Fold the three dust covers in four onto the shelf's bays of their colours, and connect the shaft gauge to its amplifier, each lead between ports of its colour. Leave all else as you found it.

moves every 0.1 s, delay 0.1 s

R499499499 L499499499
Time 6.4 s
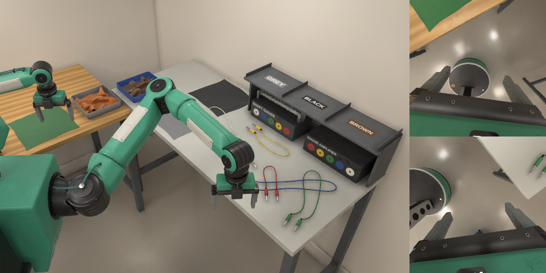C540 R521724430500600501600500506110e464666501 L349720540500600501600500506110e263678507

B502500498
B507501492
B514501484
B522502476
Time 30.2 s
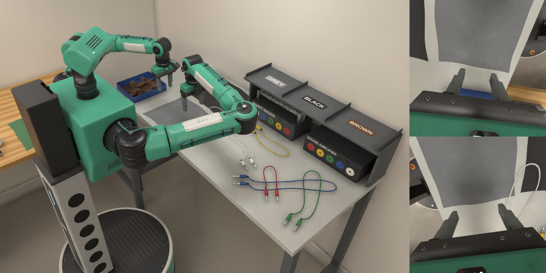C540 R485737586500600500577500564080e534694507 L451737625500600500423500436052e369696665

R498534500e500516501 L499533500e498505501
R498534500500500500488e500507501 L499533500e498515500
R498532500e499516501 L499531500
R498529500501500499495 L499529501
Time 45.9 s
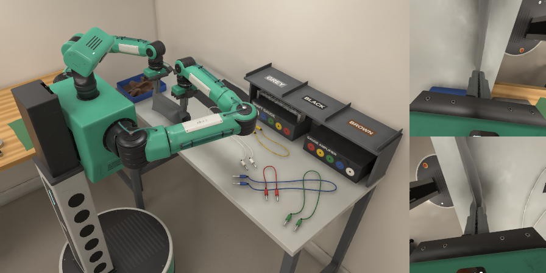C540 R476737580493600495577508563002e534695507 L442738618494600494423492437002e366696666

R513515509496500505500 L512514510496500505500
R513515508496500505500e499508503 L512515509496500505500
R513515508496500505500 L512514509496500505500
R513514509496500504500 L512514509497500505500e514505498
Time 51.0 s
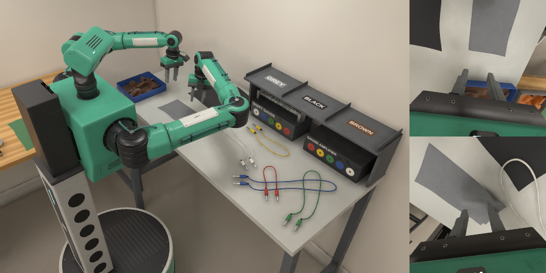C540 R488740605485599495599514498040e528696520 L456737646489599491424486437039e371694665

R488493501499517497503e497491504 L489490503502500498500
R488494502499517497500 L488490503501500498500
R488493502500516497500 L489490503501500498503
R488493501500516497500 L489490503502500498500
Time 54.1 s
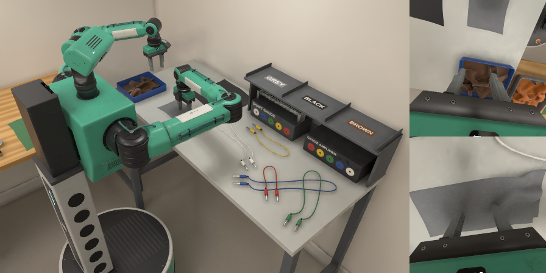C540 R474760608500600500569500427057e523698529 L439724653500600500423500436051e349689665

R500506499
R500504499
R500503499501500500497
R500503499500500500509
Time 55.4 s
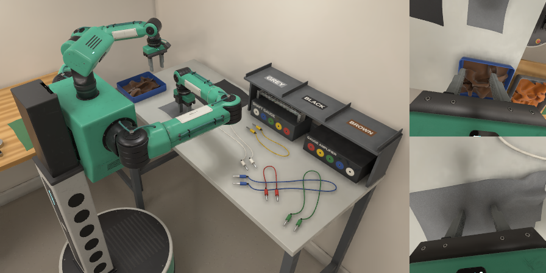C540 R474763609501600500569500427052e522700529 L439724653500600500423500436051e349690665

hold
R499503498500500500492
hold
R499503499500500501492
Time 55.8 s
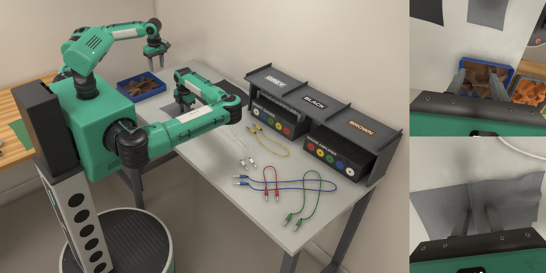C540 R474763609501600500569500427037e522700529 L439724653500600500423500436051e349690665

hold
R500503498500500501492
hold
R500503498500500500492
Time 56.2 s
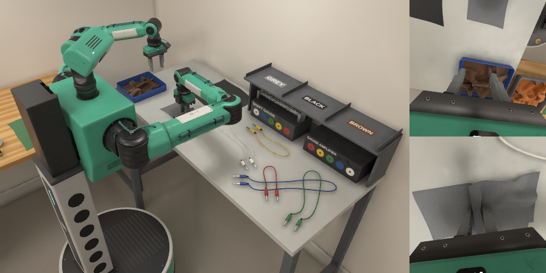C540 R474763609500600500569500427021e523700529 L439724653500600500423500436051e349690665

hold
R499502499500500500493
R499502499500500501493
R500502498500500501494
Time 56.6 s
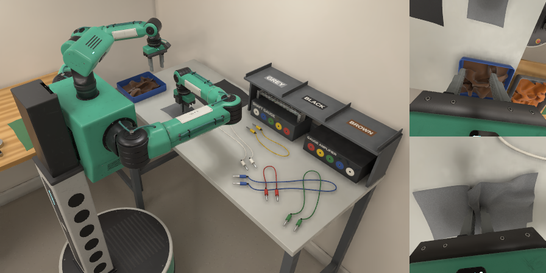C540 R474763609501600500569500427013e522700529 L439724653500600500423500436051e349690665

R500502498500500500494
R499502499500500500494
hold
hold
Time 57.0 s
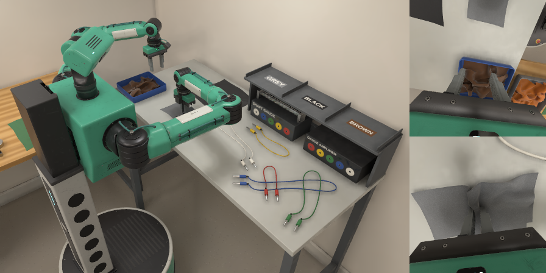C540 R474763609500600500569500427012e522700529 L439724653500600500423500436051e349690665

R500502498
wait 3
R500501498
hold
R499500499
hold
hold
R500499498
R500498498
R500496498
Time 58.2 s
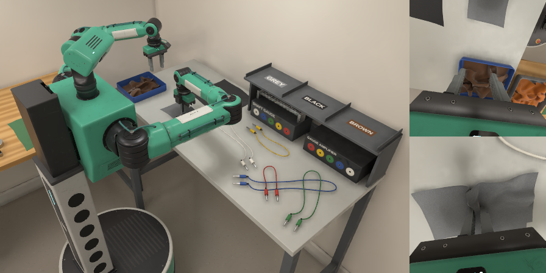C540 R474763608500600500569500427012e523700529 L439724653500600500423500436051e349690665

R500493499
R500488499
R499485499
R500483499
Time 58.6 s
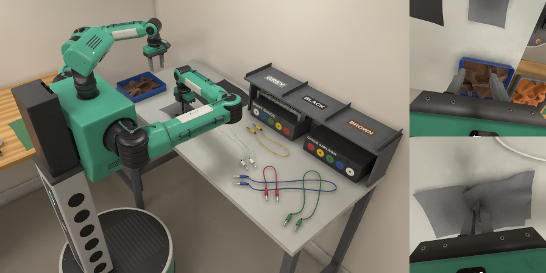C540 R474759609500600500569500427012e523699528 L439724653500600500423500436051e349690665

R500482499
R500482499
R500485499e499491501
R500491498
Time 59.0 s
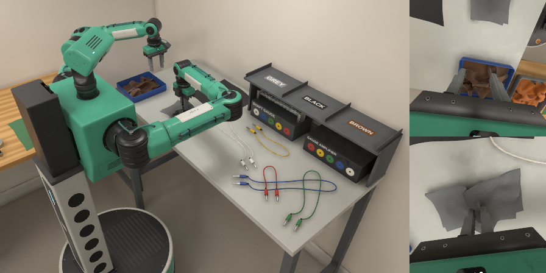C540 R474752609500600500569500427012e523695528 L439724653500600500423500436051e349690665

hold
hold
hold
hold
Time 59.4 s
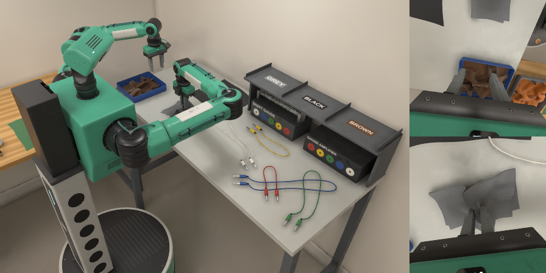C540 R474751608500600500569500427012e523693528 L439724653500600500423500436051e349689665

hold
R500495499
R500491499
R500484499
R500479499
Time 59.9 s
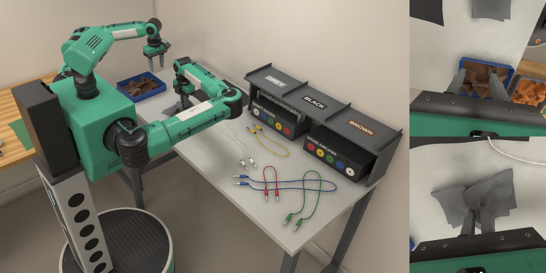C540 R474749608500600500569500427012e523692528 L439724653500600500423500436051e349689665

R500475499
R500473499
R500473499
R501474499e498485499
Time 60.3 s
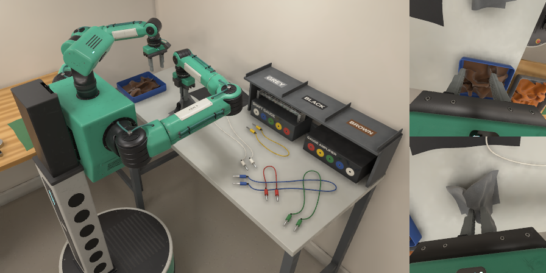C540 R474739609500600500569500427012e522688528 L439724653500600500423500436051e349689665

R503474498500501500500
R505474498500502500500
R507475499500502501500
R509476499500503501500
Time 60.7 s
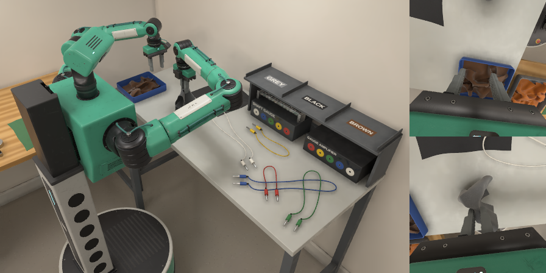C540 R475728608500600500567500426012e522682527 L439724653500600500423500436051e349690665

R510476498500503500500
R509478498500503499500
R506483498
R504488499500501500500
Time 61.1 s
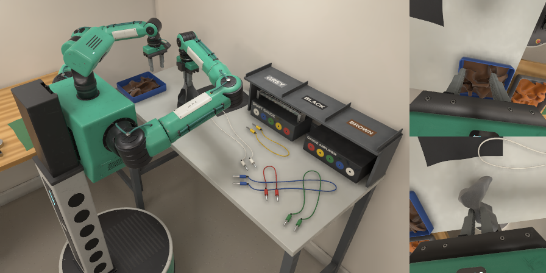C540 R479719608500600500564500423012e522678526 L439724653500600500423500436051e349690665

hold
R501498499
hold
hold
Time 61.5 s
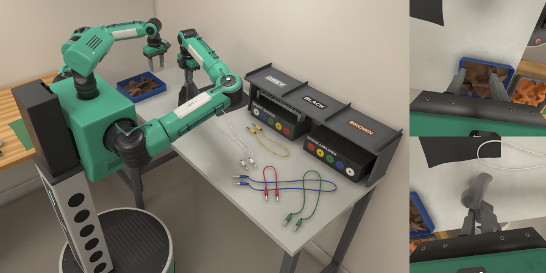C540 R480717609500600500564500423012e522676525 L439724653500600500423500436051e349690665

hold
hold
hold
hold
